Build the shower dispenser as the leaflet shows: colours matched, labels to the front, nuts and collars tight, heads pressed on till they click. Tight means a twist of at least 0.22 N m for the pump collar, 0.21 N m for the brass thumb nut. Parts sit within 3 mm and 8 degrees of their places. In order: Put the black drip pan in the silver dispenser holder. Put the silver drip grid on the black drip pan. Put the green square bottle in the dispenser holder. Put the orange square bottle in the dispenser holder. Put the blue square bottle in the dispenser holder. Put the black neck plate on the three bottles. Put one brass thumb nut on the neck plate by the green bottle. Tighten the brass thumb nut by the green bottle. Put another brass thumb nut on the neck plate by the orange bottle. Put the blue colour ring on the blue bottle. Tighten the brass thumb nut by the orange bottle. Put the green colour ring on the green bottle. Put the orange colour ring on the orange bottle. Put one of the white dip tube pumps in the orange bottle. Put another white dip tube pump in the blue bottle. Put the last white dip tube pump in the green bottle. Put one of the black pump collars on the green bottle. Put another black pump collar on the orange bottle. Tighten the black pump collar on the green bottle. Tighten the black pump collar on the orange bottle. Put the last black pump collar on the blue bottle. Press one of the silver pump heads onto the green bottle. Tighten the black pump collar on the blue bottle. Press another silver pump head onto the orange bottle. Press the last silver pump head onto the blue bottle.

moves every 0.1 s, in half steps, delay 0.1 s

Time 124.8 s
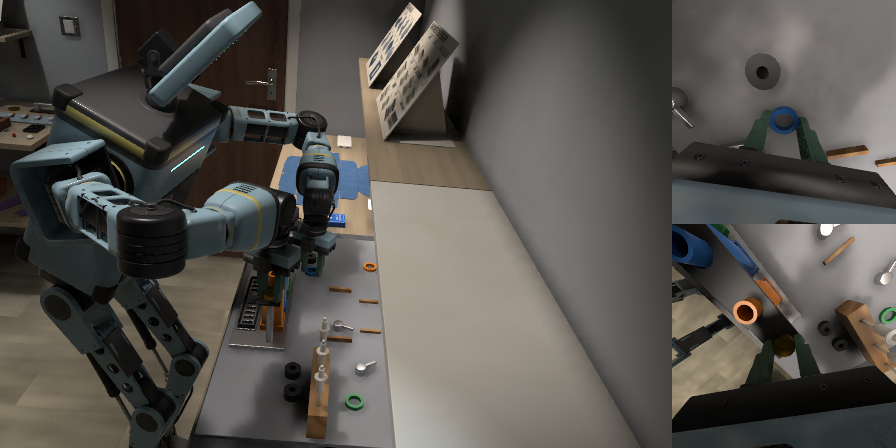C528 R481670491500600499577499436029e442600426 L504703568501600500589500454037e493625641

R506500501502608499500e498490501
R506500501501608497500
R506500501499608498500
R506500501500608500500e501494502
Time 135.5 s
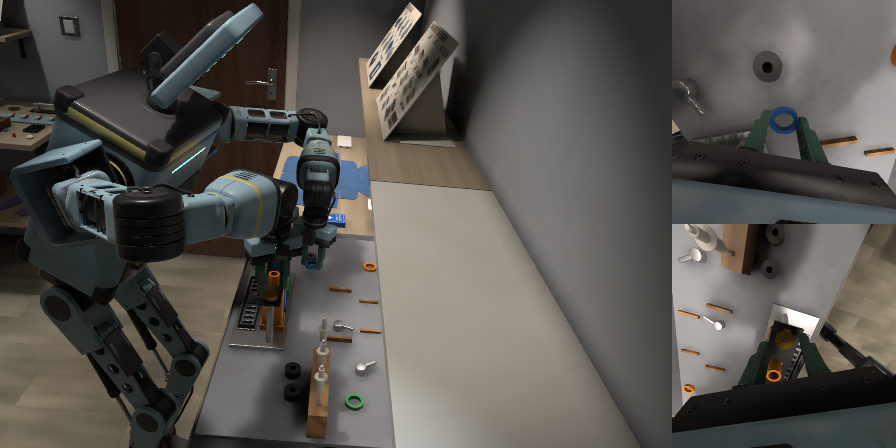C528 R482662491500600499413500451041e440593427 L503692566501600500592499461037e494620640

R545500496500496500505 L492426453501452502500
R561524495500494500500 L492436446501446502500e517466447
R570544494500492500504 L491440440500442500500
R571564496500492500500 L488444439500440500500
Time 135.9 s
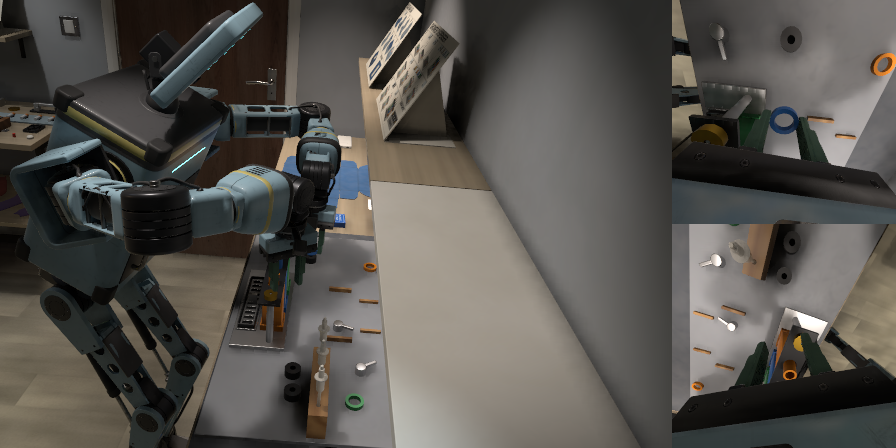C528 R493664490500600499415500447050e446596431 L501677555501600501600499498037e497613629

R572574498500492500505 L483448438500440500500
R571580496500490500500 L475454438500440500500
R570580494501488497504 L467460436500440500500e505470436
R572566491501488497500 L458466437500440500500e501468433
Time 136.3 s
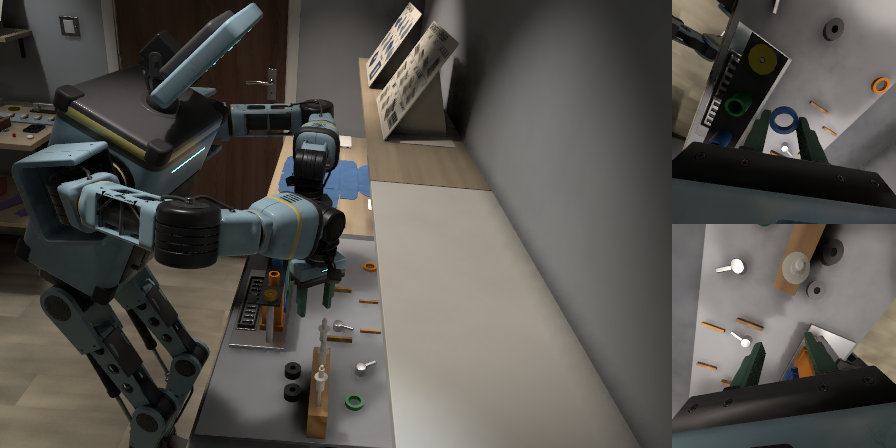C528 R508680489499600500419499441059e455607438 L496665541501600501591498542037e499607616

R576550486499486498500 L455472439500440500500
R574534475499486498500 L456484445500446500500
R566526462501486497500 L459498453500454500500
R554518443501488497500 L468506463500464500500
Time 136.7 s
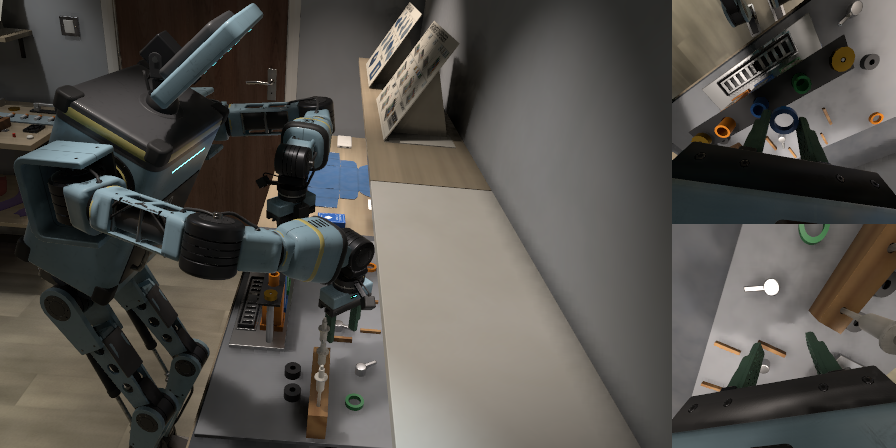C528 R524690484499600500426499433059e461615446 L486661528501600502565498576037e498603602

R542516427499488498500 L480508475498476501500
R526516413499490498500 L490506487498488501500
R509516405500492500500
R495516409500494500500
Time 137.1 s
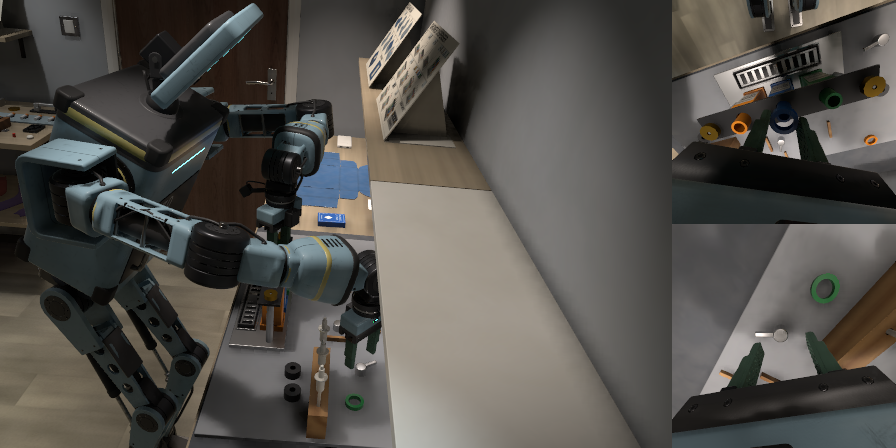C528 R532694467500600500431500427059e459619444 L483662524501600501552498585037e498604598

R486516421
R485512441e479496470
R486508462
R492502484
